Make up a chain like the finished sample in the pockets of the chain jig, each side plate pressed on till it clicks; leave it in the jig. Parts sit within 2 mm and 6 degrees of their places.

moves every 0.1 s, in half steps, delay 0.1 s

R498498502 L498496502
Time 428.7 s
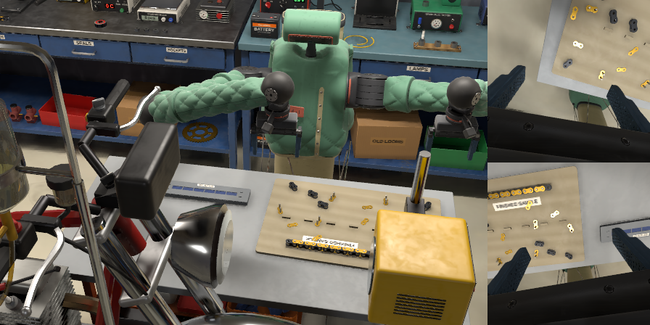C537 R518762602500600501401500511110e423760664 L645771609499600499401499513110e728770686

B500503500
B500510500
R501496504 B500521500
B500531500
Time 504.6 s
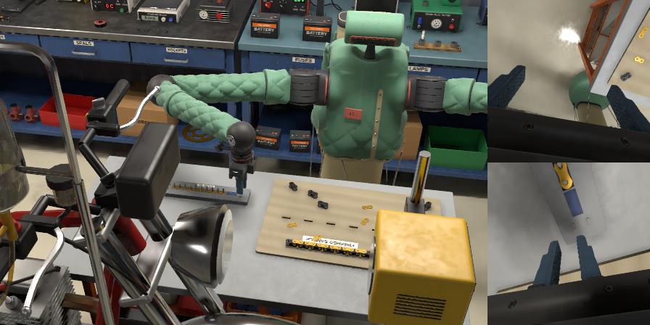C537 R495823633500600500533500594023e420784734 L700770602499600499401499513110e783770679

R590498458500514500500e535478400
R594496455500514500500e541476397
R592498455498516500494e544478403
R590498456498516498500e550482404
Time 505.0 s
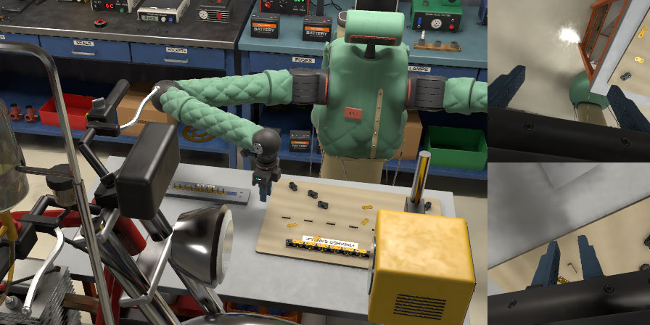C537 R514823624500600501543499590026e427778714 L700770602499600499401499513110e783770679

R590496456500516498500e552482405
R590496456500516500500e556482407
R588496458498514500500e559484410
R588496458498514498500e560486414
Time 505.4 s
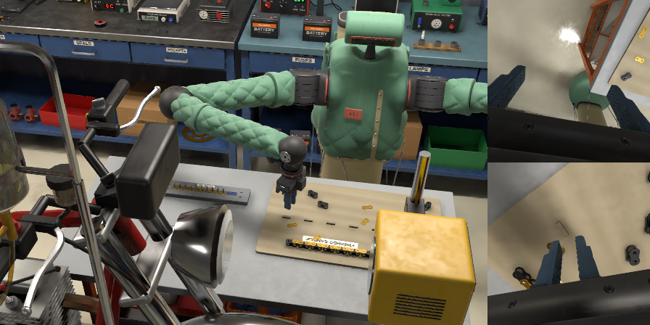C537 R531823615500600501553499585020e438774696 L700770602499600499401499513110e783770679

R590496460500516498500e566486413
R590498458500516500500e570488414
R588498456498514500500e573492420
R590498456498514498500e577492421
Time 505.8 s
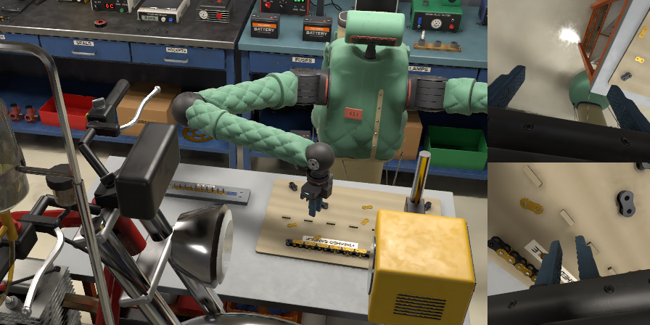C537 R550823606500600501562499579020e450770679 L700771602499600499401499513110e783770679

R590498456500516498500
R589496454500516500500
R589498454498516500500
R590498456498516500500
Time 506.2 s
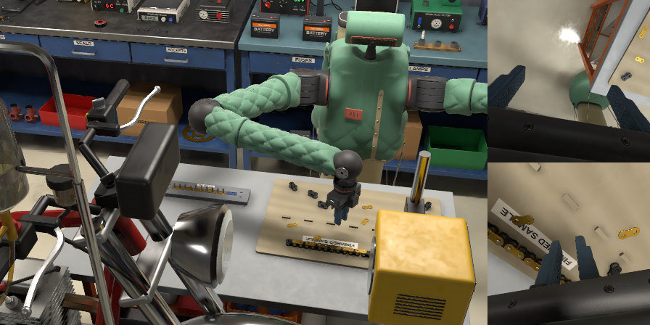C537 R572823595500600501571499570020e466767664 L700771602499600499401499513110e783770679

R590498456498516498500e588496438
R590498456498516498500
R586496456498514500500
R590498456500514500500
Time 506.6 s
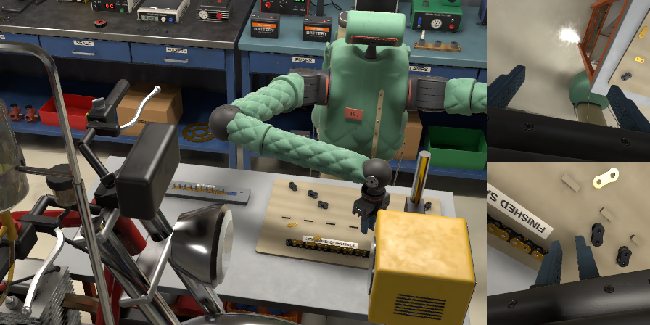C537 R588823586500600500578500563020e483765653 L700771602499600499401499513110e783770679

R590498456498516498500
R590498456498516498500
R590496456498516500500
R590496458500516500500e609504462
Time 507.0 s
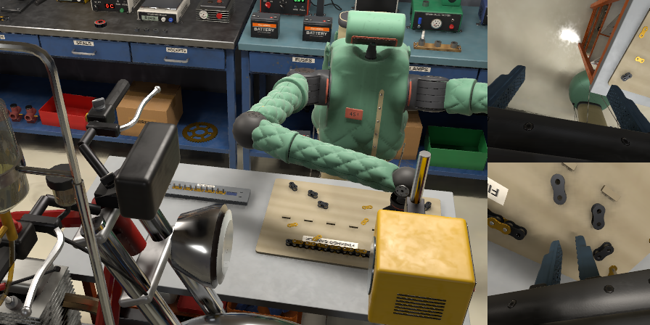C537 R610823575500600500585500553020e502766643 L700771602499600499401499513110e783770679

R590500460498516498500
R579508464498514498500
R565518468498512500500
R547522477500510500500
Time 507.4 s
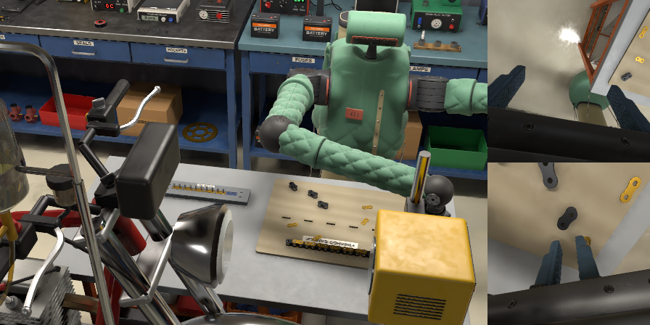C537 R628824566500600500590500543020e522766637 L700771602499600499401499513110e783770679

R530518487
R513508494498504498500
hold
hold
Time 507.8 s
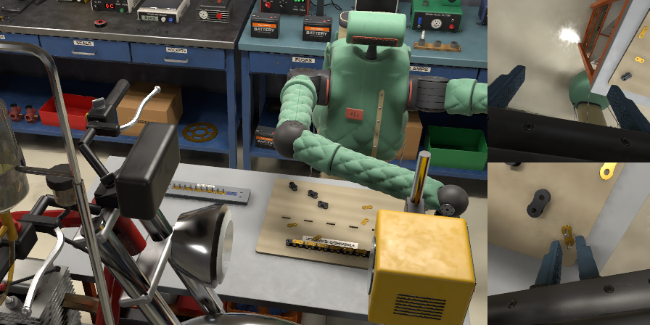C537 R636828562500600500592500538020e531768635 L700771602499600499401499513110e783770678

hold
hold
R496498503
R494498503
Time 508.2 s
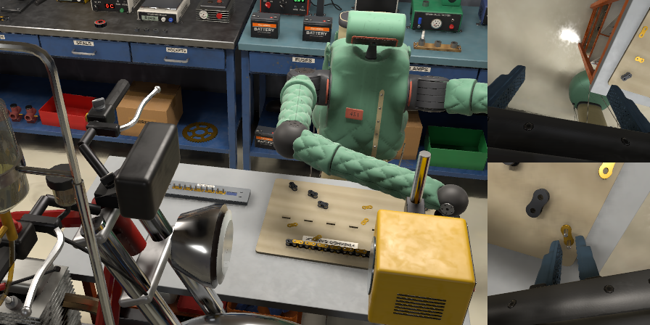C537 R636828562500600500593500538020e531768635 L700771602499600499401499513110e783770679

hold
hold
hold
R498500502
R498504502
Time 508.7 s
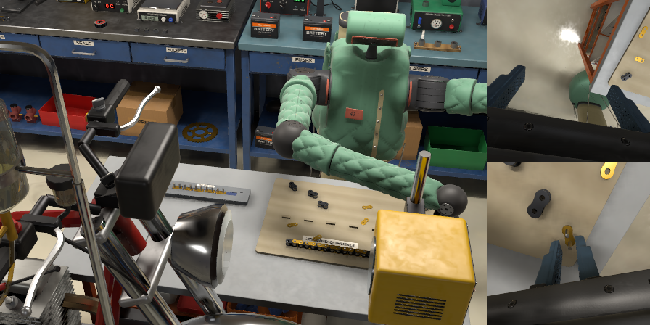C537 R635828562500600500593500538020e530768635 L700771602499600499401499513110e783770679

R498510502
R498514502500502500500
R498516502
R498512502
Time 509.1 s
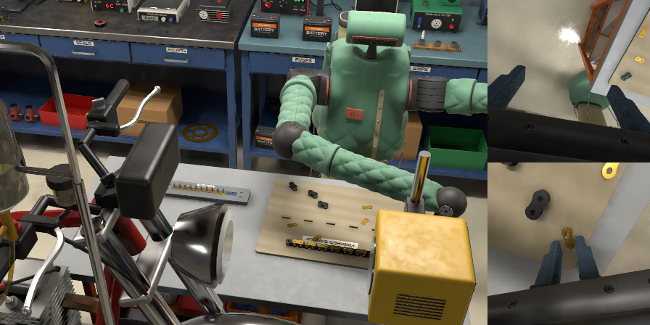C537 R635831562500600500593500537020e530769634 L700771602499600499401499513110e783770679

R498508502
R498504502
hold
R498498502
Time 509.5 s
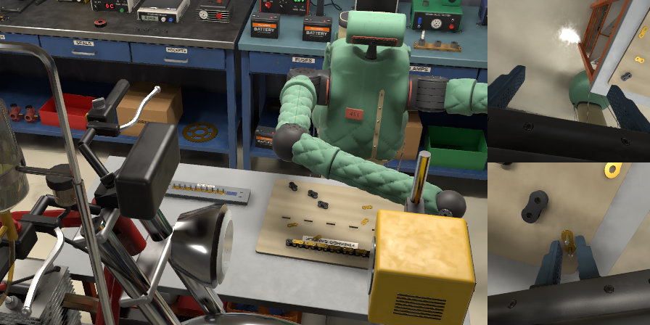C537 R635833562500600500593500537020e530771634 L700771602499600499401499513110e783770679

hold
hold
R498496502500500500480
hold
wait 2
